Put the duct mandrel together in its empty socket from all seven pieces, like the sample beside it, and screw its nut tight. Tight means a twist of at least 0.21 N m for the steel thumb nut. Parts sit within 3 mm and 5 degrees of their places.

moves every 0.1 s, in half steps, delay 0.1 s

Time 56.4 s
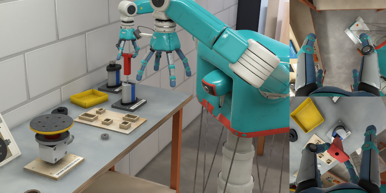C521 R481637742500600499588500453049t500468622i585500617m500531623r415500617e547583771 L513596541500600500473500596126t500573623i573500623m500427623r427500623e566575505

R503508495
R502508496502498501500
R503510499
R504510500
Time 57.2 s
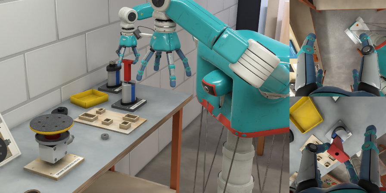C521 R481645741500600502589501455049t500468622i585500617m500531623r415500617e546583771 L513596541500600500473500596126t500573623i573500623m500427623r427500623e566575505

R503518499
R503518499
R502522501
R502528501
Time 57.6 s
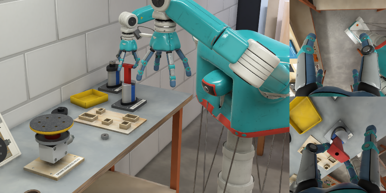C521 R481650741500600502589501455049t500468622i585500617m500531623r415500617e545584771 L513596541500600500473500596126t500573623i573500623m500427623r427500623e566575505

R502540501
R503550499
R501554498
R501552498
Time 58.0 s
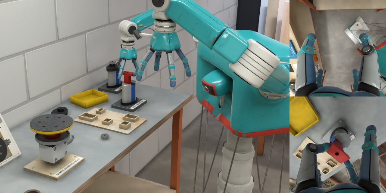C521 R481661741500600502589501455049t500468622i585500617m500531623r415500617e543585771 L513596541500600500473500596126t500573623i573500623m500427623r427500623e566575505

R500544500
R502532501
R502520501
R502512501
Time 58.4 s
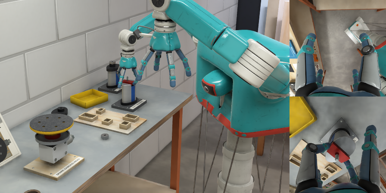C521 R481671741500600501589501455049t500468622i585500617m500530623r415500617e540588771 L513596541500600500473500596126t500573623i573500623m500427623r427500623e566575505

R500504500
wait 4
Rt500521492i499500501m500463480r501500501
Rt500511499i496500502m500479494r504500502
Rt500488505i492500504m500509505r508500504
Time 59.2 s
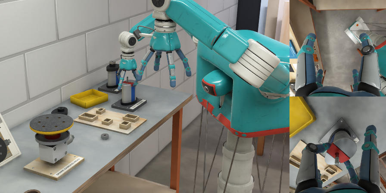C521 R481672741500600502589501455049t500468622i585500617m500530623r415500617e539589771 L513596541500600500473500596126t500573623i573500623m500427623r427500623e566575505

R502498501t500469503m500531504
Rt500464499i497500501m500538500r503500501
Rm500531497
Rt500487497m500519496
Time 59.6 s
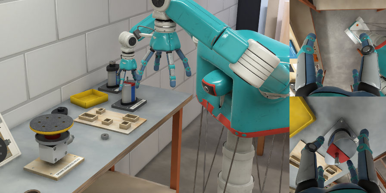C521 R481672741500600502589501455099t500441627i574500624m500554628r426500624e539589771 L512596541500600500473500596126t500573623i573500623m500427623r427500623e566575505

Rt500494498m500509497
Rt500496499
R500490500t500499499m500502499
R500478500
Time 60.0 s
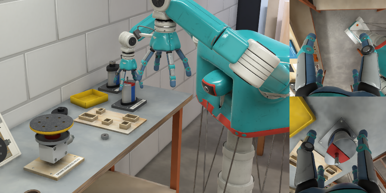C521 R481672741500600502589501455126t500427623i573500624m500572624r427500624e539589771 L513596541500600500473500596126t500573623i573500623m500427623r427500623e566575505

R502458501
R503436499498500499500
R503422499
R502414501497500501500
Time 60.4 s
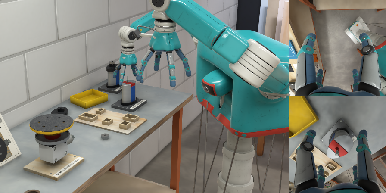C521 R481664741500600501589501455126t500427623i573500624m500573623r427500624e542586771 L513596541500600500473500596126t500573623i573500623m500427623r427500623e566575505

R502422501
R502442501498500499500
R500466500
R500486500
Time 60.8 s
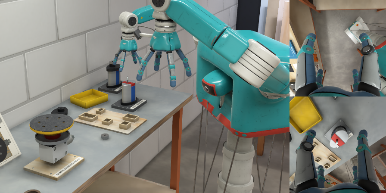C521 R481648741500600500589500455126t500427623i573500624m500573623r427500624e546583771 L513596541500600500473500596126t500573623i573500623m500427623r427500623e566575505

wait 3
R502496501
hold
hold
B504500500
B517500500
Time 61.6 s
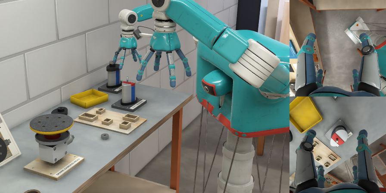C521 R481647741500600499589500455126t500427623i573500624m500573623r427500624e546583771 L513596541500600500473500596126t500573623i573500623m500427623r427500623e566575505

B531500500
B540500500
B544500500
B538500500
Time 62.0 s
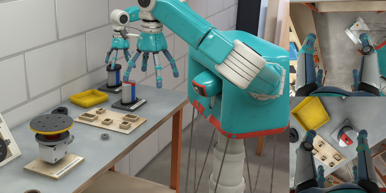C521 R469647737500600499589500455126t500427623i573500624m500573623r427500624e534583768 L501596538500600500473500596126t500573623i573500623m500427623r427500623e554575501

B526500500
hold
hold
hold
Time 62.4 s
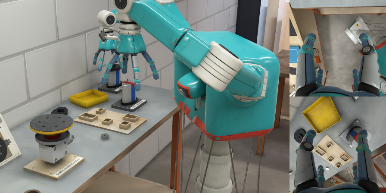C521 R458647734500600500589499455126t500427623i573500624m500573623r427500624e524583765 L489596535501600500473500596126t500573623i573500623m500427623r427500623e543575499

hold
hold
hold
hold
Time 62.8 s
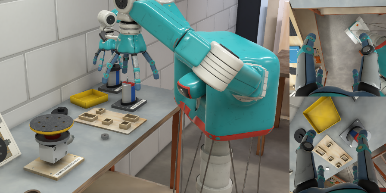C521 R458647734500600500589500455126t500427623i573500624m500573623r427500624e523583765 L489596535500600500473500596126t500573623i573500623m500427623r427500623e543575498

hold
hold
R481502493500506500500t500507500i494500499m500494500r506500499
R460506486500512500500t500513500i488500499m500488500r512500499
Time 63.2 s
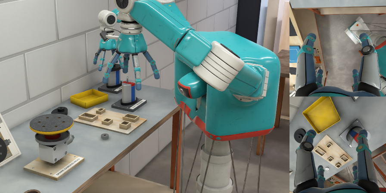C521 R459647734500600499589500455126t500427623i573500624m500573623r427500624e524583765 L490596535500600500473500596126t500573623i573500623m500427623r427500623e543575498

R433514477500520500500t500512500m500488500
R411518468500526500500t500509500i494500498m500489500r506500498 L500498500
R402522463500530500500t500506500i492500499m500489500r508500499
R400522462502530501500t500505500i490500499m500489500r510500499
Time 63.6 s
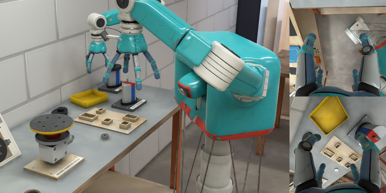C521 R444650729500600499582499442106t500441623i560500624m500560623r440500624e509590762 L490596535500600500473500596126t500573623i573500623m500427623r427500623e543575498

R398522463502530501500t500505500i489500500m500489500r510500500
R398522463499530502500t500506500i489500500m500489500r511500500
R399528464499530502500t500507500i490500500m500495500r510500500e419532425
R407536466501528503500t500507500i495500500m500495500r505500500
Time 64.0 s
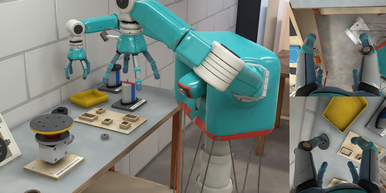C521 R422656721501600499566499425086t500448623i549500623m500547623r451500623e488600749 L490596535500600500473500596126t500573623i573500623m500427623r427500623e543575498

R426552473501522503500t500508500i496500500r504500500
R449568481502516501500t500499500i494500499m500493499r506500499
R471576490502508501500t500511498i478500495m500479495r522500495
R488572496t500504500i495500500m500495500r504500500
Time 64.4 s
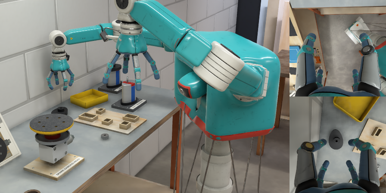C521 R405668715501600499552499414073t500455623i542500623m500542623r458500623e474608733 L490596535500600500473500596126t500573623i573500623m500427623r427500623e543575498

R500560500501502503500t500503500i505500501m500505501r495500501
R502542501t500498501
R502520501
hold
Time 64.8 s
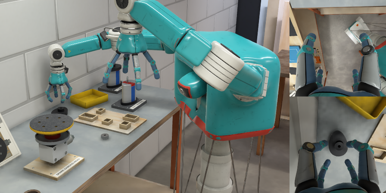C521 R403682714500600500550500414066t500459623i538500623m500538623r461500623e473615729 L490596535500600500473500596126t500573623i573500623m500427623r427500623e543575498

hold
hold
hold
R505510498t500509500i492500500m500491500r508500500
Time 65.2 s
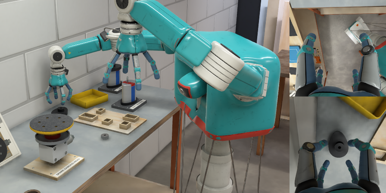C521 R404683714500600500550500414069t500458623i541500623m500541623r459500623e473616729 L490596535500600500473500596126t500573623i573500623m500427623r427500623e543575498

R508524497t500504499i495500499m500495499r505500499
R505530498t500514497i480500495m500480495r520500495
R504530500t500505500i495500500m500495500r505500500
R504528500i497500501m500498501r503500501
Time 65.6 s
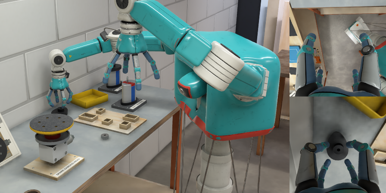C521 R404688714500600500550500414054t500466622i533500622m500533622r466500622e473618729 L490596535500600500473500596126t500573623i573500623m500427623r427500623e543575498

R503520499t500506499i492500499m500492499r508500499
R503510499t500517494i476500491m500476491r524500491
Rt500499501i502500501m500502501r498500501
Rm500510503
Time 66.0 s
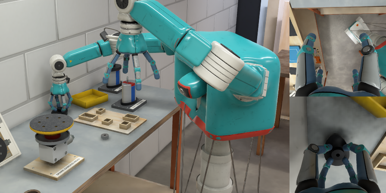C521 R405694714500600500550500414032t500476621i521500620m500521620r479500620e473621728 L490596535500600500473500596126t500573623i573500623m500427623r427500623e543575498

Rt500490503i513500503m500514503r487500503
Rt500496501i507500501m500507501r494500501
Rt500499500i502500500m500502500r498500500
hold
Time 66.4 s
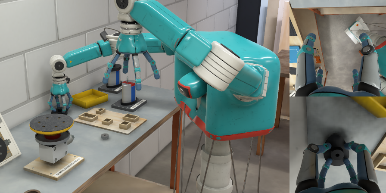C521 R405694714500600500550500414049t500469623i531500623m500531623r469500623e473621728 L490596535500600500473500596126t500573623i573500623m500427623r427500623e543575498

Rm500499500
Rt500505500i496500500m500496500r504500500
Ri495500500m500495500r505500500
Rt500505500i495500500m500495500
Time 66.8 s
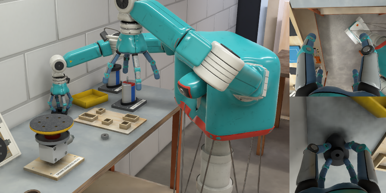C521 R405694714500600500550500414047t500470623i531500623m500531623r469500623e473621728 L490596535500600500473500596126t500573623i573500623m500427623r427500623e543575498

Rt500506500i495500500m500495500r505500500
Rt500505500i495500500m500495500r505500500
Rt500505500i495500500m500495500r505500500
Rt500506500i495500500m500495500r505500500
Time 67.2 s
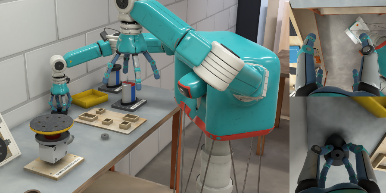C521 R405694714500600500550500414034t500477623i525500623m500525623r475500623e473621728 L490596535500600500473500596126t500573623i573500623m500427623r427500623e543575498

R502496501t500501500i495500500m500495500r505500500
Ri495500500m500497500r505500500
Rt500507497i493500497m500492497r507500497
Rt500519491i478500488m500478488r522500488
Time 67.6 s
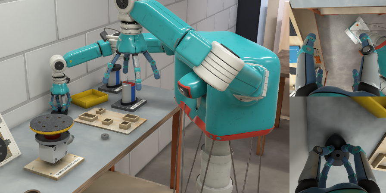C521 R405693714500600500550500414029t500479624i521500624m500521624r479500624e473621728 L490596535500600500473500596126t500573623i573500623m500427623r427500623e543575498

Rt500527483i467500476m500466476r534500476
Rt500529481i464500472m500463472r537500472
Rr536500473
Rt500527482i465500474
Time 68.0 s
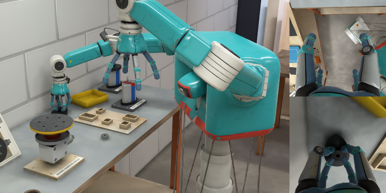C521 R405694714500600500550500414024t500482623i519500622m500520622r481500622e473621728 L490596535500600500473500596126t500573623i573500623m500427623r427500623e543575498

hold
hold
R500476500
R500452500
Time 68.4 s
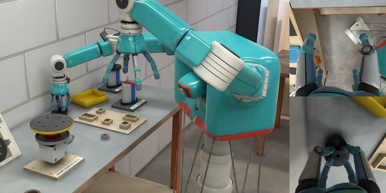C521 R405694714500600500550500414024t500482623i519500622m500520622r481500622e473621728 L490596535500600500473500596126t500573623i573500623m500427623r427500623e543575498

R504424500500498500500
R512406504498490499500
R537408515498462499500
R564420524500434500500
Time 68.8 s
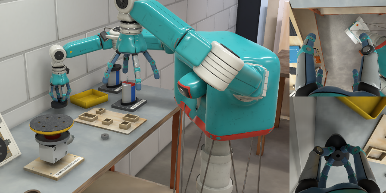C521 R405679714500600500553500415024t500482623i519500622m500520622r481500622e474613732 L490596535500600500473500596126t500573623i573500623m500427623r427500623e543575498

R581436530500418500500
R588448534500410500500
R588456534500406500500
R587456531498408499500
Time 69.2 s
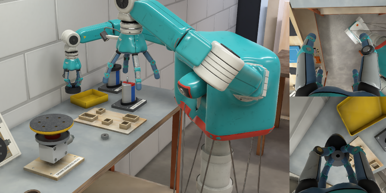C521 R421665720500600500591500459024t500482623i519500622m500520622r481500622e487603749 L490596535500600500473500596126t500573623i573500623m500427623r427500623e543575498

R587456531499408497500
R586454533500408500500
R585458532500410500500
R586464530499408497500
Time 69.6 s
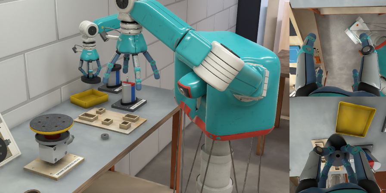C521 R440656727500600500596500528024t500482623i519500622m500520622r481500622e505593760 L490596535500600500473500596126t500573623i573500623m500427623r427500623e543575498

R587476531499408497500
R586486533500408500500
R586492533500408500500e588458507
R583494531500410500500e585466501
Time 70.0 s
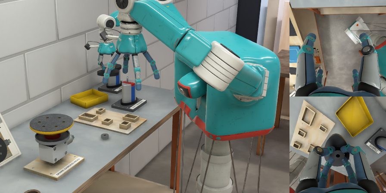C521 R459651734500600500554500584024t500482623i519500622m500520622r481500622e524583765 L490596535500600500473500596126t500573623i573500623m500427623r427500623e543575498

R581496530498410499500e585468496
R578500529499418497500e578472493
R553514520500444500500
R526526511500472500500
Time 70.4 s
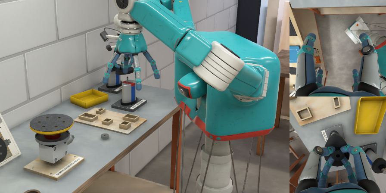C521 R477652740500600500491500600024t500482623i519500622m500520622r481500622e542576764 L490596535500600500473500596126t500573623i573500623m500427623r427500623e543575498

R509518505501490498500
hold
hold
hold
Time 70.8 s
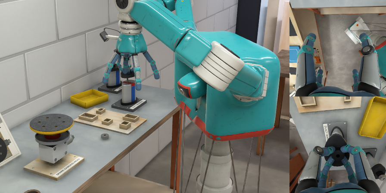C521 R480656742500600500479500598024t500482623i519500622m500520622r481500622e544575764 L490596535500600500473500596126t500573623i573500623m500427623r427500623e543575498

hold
hold
R500496500
hold
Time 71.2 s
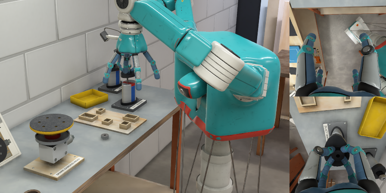C521 R480656742500600500479500598024t500482623i519500622m500520622r481500622e544575764 L490596535500600500473500596126t500573623i573500623m500427623r427500623e543575498

hold
R500498500
hold
hold
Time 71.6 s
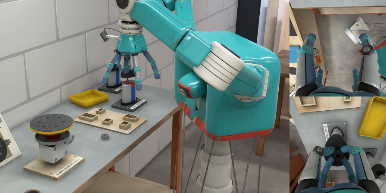C521 R480656742500600500479500598024t500482623i519500622m500520622r481500622e544575764 L490596535500600500473500596126t500573623i573500623m500427623r427500623e543575498

hold
R500502500500496500500
R500508500498494499500
R500512500498494499500
